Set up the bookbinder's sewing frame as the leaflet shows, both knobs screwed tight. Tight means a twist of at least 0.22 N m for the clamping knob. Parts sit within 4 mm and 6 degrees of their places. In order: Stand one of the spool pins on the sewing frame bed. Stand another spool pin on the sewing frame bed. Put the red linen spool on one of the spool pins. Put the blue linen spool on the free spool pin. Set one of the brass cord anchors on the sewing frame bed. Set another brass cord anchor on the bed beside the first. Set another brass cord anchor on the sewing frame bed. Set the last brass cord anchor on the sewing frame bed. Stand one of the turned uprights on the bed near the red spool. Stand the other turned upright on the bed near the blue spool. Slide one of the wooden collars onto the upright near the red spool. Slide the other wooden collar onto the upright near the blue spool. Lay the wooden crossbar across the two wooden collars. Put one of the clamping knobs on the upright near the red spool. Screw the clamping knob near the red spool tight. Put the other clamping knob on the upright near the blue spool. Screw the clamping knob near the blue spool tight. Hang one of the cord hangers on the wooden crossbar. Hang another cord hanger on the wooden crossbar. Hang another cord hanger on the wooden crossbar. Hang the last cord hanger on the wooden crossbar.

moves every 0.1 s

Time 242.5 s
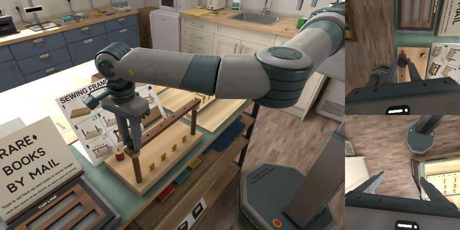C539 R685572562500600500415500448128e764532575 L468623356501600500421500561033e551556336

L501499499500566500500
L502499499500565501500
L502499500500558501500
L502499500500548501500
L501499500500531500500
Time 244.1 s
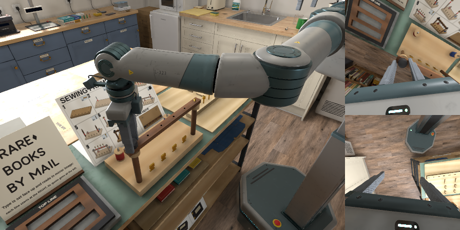C539 R685572562500600500415500448128e764532575 L468623356501600500508500600043e550556336

L502499500500455500500
L502499499500444500500
L501499500500437500500
L501499500500435500500e501501500
L501498500500434500500
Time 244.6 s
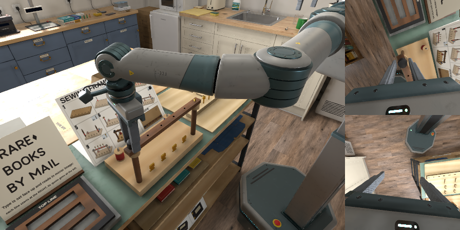C539 R685572562500600500415500448128e764532575 L468623356501600500434500575043e550556336

L502498500500434500500
L502498499500434500500
L502499499500434500500e499502500
L501499499500434500500
L501499500500434500500
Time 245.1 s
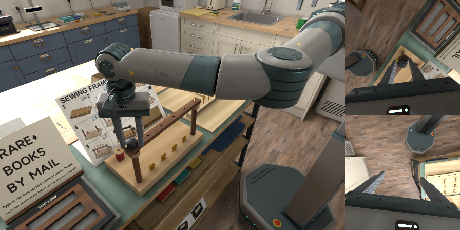C539 R685572562500600500415500448128e764532575 L468623356500600501401500486043e551557336

L501499500500434500500
L502498500500434500500e500499500
L502498500500434500500
L501498500500434500500
L501499500500434500500e498502501
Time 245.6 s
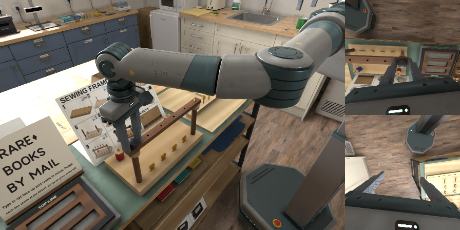C539 R685572562500600500415500448128e764532575 L468623356500600500458500409043e551556336

L501499500500434500500
L501499500500434500500
L502498499500434500500
L502498499500434500500e498500501
L502498499500434500500
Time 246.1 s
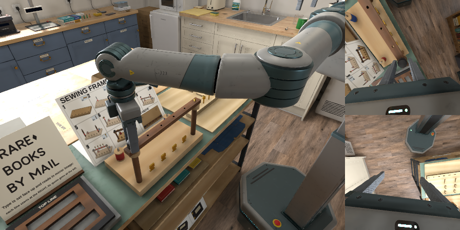C539 R685572562500600500415500448128e764532575 L468623356500600500553500415043e551556336

L502499500500434500500
L502499500500434500500e498502501
L501499500500434500500
L501498500500434501500
L502498499500434500500
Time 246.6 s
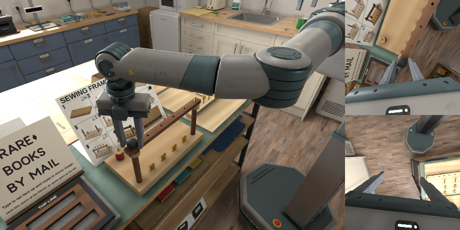C539 R685573562500600500415500448128e764532575 L468623356500600500600500497043e550556336

L502498499500435500500e500502500
L502499500500442500500
L501499500500452500500
L501499500500469500500
hold
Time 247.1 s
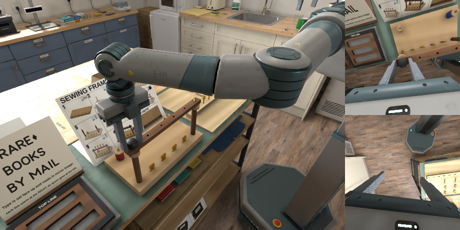C539 R685572562500600500415500448128e764532575 L468623356501600500571500570043e550557336

hold
L502499499500499501460
L502499499500500500460
L502499499500500500466
hold
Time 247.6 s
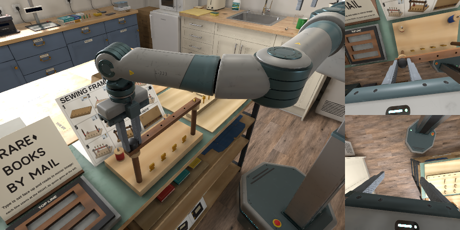C539 R685573562500600500415500448128e764532575 L468623356500600500568500573033e550557336

L502499500500503500500
L502498500500514500500
L502498500500529500500
L501499499500545500500
L501499499500556500500e499501501
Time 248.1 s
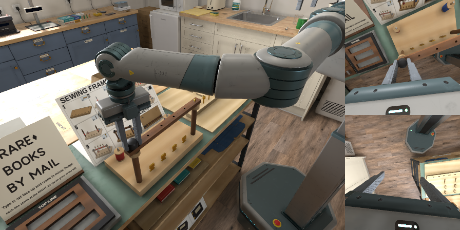C539 R685572562500600500415500448128e764532575 L468623356500600500586500551033e551556336

L502499499500563500500
L502499500500565500500
L501499500500566500500
L501499500500566500500e498503501
L501499500500566500500
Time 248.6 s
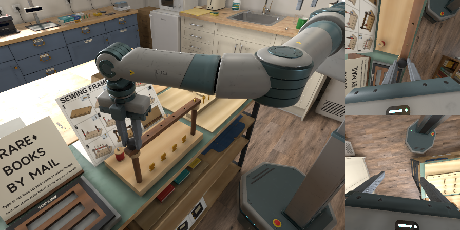C539 R685572562500600500415500448128e764532575 L468623356500600500591500459033e551556336

L501499500500566500500
L502499500500566500500
L502499500500567500500
L502499499500567500500e499503500
L501499499500566500500
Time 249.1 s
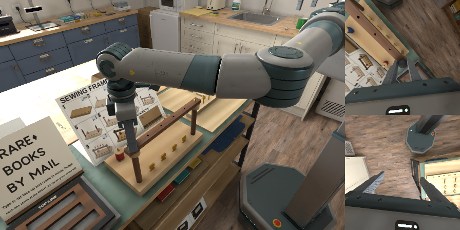C539 R685572562500600500415500448128e764532575 L468623356500600500515500401033e551556336

L501499499500566500500
L501499500500566500500
L502499500500566500500
L502499500500566500500
L502499500500566500500e498502501
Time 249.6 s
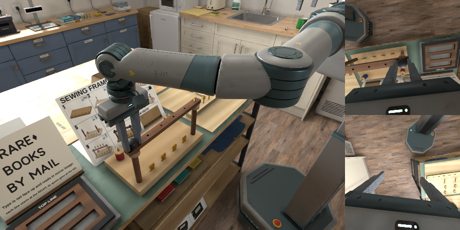C539 R685572562500600500415500448128e764532575 L468623356500600500426500433033e551556336

L502499500500566500500
L502499500500566500500
L502499500500566500500
L502499499500567500500e498502501
L502499499500567500500
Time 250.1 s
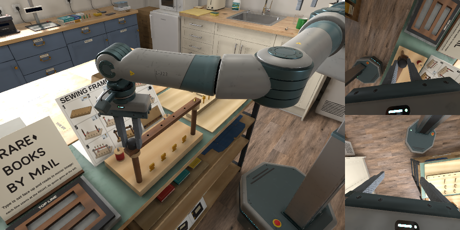C539 R685572562500600500415500448128e764532575 L468624356500600500403500526033e551556336

L501499499500566500500
L502499499500566500500
L502499499500566500500
L502499500500565500500e498502501
L502499500500558500500
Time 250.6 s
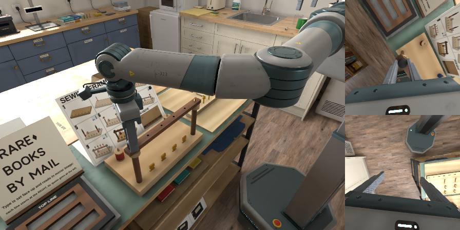C539 R685572562500600500415500448128e764532575 L468624356500600500468500595033e551556336

L502499500500548500500
L502499499500531500500
hold
hold
hold
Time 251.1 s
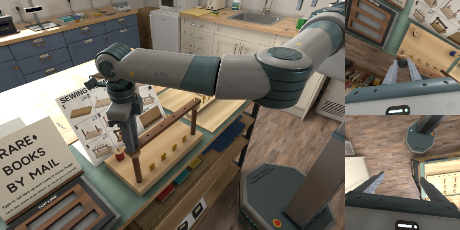C539 R685573562500600500415500448128e764532575 L468624356500600500512500599033e551557336

hold
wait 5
L502499499500500500515
L502499499500500500510
hold
hold
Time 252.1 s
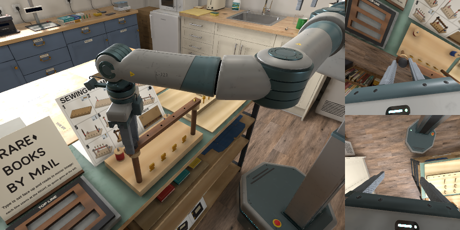C539 R685572562500600500415500448128e764532575 L468624356500600500512500599043e551557336

L501499500500493500500
L501499500500479500500
L501499500500463500500
L502498500500449500500e499502500
L502498500500440500500
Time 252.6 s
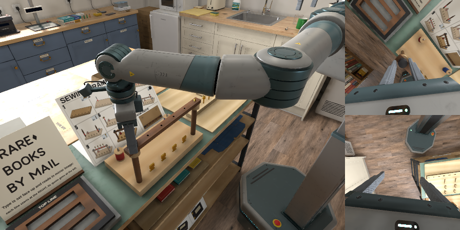C539 R685572562500600500415500448128e764532575 L468624356500600500467500595043e551556336

L502498500500436500500
L501499500500434500500
L501499500500434500500e498500501
L501499499499434500500
L501498499500434500500
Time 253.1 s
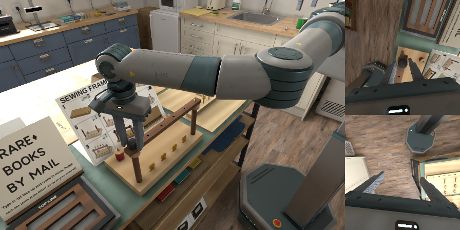C539 R685573562500600500415500448128e764532575 L468624356500600500403500525043e551557336

L501498500500434500500e498501501
L502498500500434500500
L502499500500434500500
L502499500500434500500e499502500
L501499500500434500500
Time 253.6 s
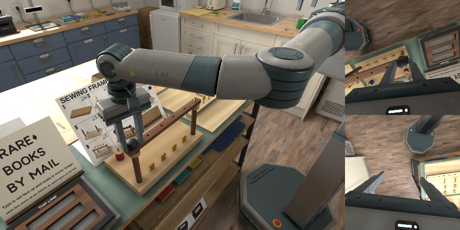C539 R685572562500600500415500448128e764532575 L468624356500600500426500433043e551557336

L501498500500434500500
L501499500500434500500
L502499500500434500500
L502499500500434500500e498502501
L502498499500434500500
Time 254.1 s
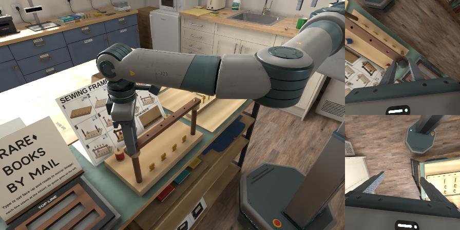C539 R685573562500600500415500448128e764532575 L468624356500600500516500401043e551556336

L501498499500434500500
L501499499500434500500
L502499500500434500500e498502501
L502499500500434501500
L502498500500434501500
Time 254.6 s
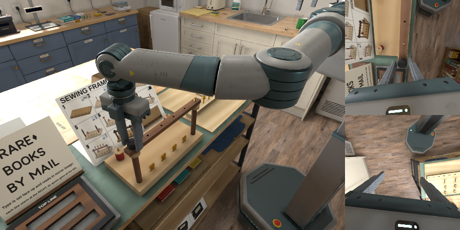C539 R685573562500600500415500448128e764532575 L468624356500600499591500459043e551557336

L502498499500433500500
L502498499500434500500
L501499500500434500500e499502501
L501499500500438501500
L501499500500446501500
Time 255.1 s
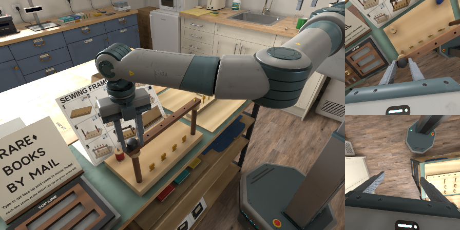C539 R685572562500600500415500448128e764532575 L468624356500600500585500552043e550557336

L502498499500461500500
L502498499500478500500
hold
hold
L502499500500500500460
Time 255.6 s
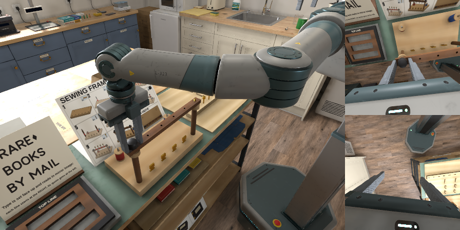C539 R685572562500600500415500448128e764532575 L468624356500600500569500573043e551556336

L502499500500500500460
L502499500500500500463
hold
L501499499500507500500
L501499499500521500500
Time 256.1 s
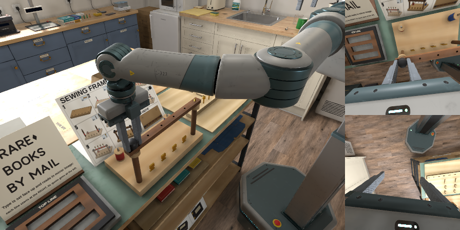C539 R685573562500600500415500448128e764532575 L468624356500600499572500570032e551556336

L501499499500537500500
L501499500500552500500e500503500
L501499500500560500500
L502499499500564500500
L502499499500566500500
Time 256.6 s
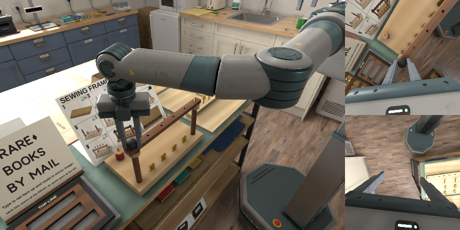C539 R685572562500600500415500448128e764532575 L468624356500600499600500497032e551557336

L502499500500566500500
L502499500500566500500e497502501
L502499500500566499500
L502499500500567499500
L502499500500567499500
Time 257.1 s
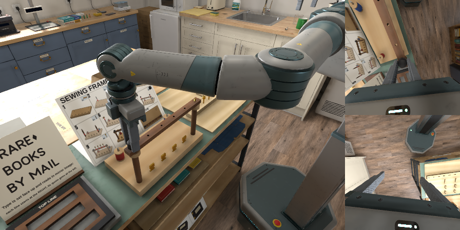C539 R685572562500600500415500448128e764532575 L468624356499600500552501414032e551557336

L502499500500566500500
L502499499499566500500e498502501
L502499499499566500500
L502499499499566500500
L502499499499566500500
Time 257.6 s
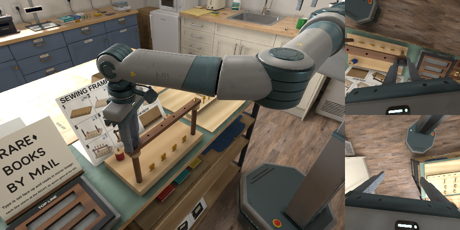C539 R685572562500600500415500448128e764532575 L468624356499600501457500410032e551557336

L502499499499566500500e496500502
L502499499499566500500
L501499499499566500500
L501499499499567500500e497501502
L501499499499567500500
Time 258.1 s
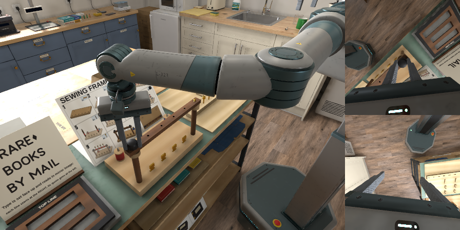C539 R685572562500600500415500448128e764532575 L468624356500600501401500487032e551556336

L502499499499566500500
L502499499500566500500
L502499499500560500500e498502501
L502499499500551500500
L502499500500542500500
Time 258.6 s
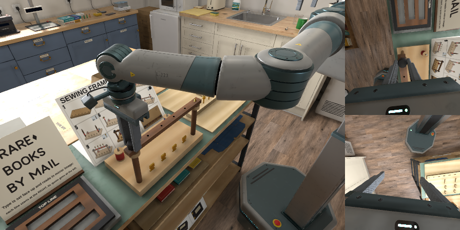C539 R685573562500600500415500448128e764532575 L468624356500600501427500568032e551557336

L502499500500537500500
L501499500499535500500
L501499499500535500500
L501499499500530500500
L501499499500519500500
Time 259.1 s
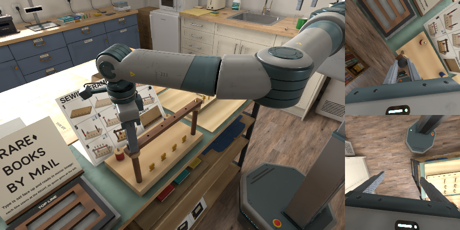C539 R685573562500600500415500448128e764532575 L468624356500600500467500594032e551556336

hold
hold
hold
L502499499500502500518
hold
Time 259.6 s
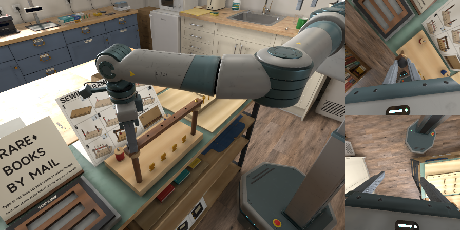C539 R685573562500600500415500448128e764532575 L468624356500600500470500596046e551556336

hold
hold
hold
hold
hold
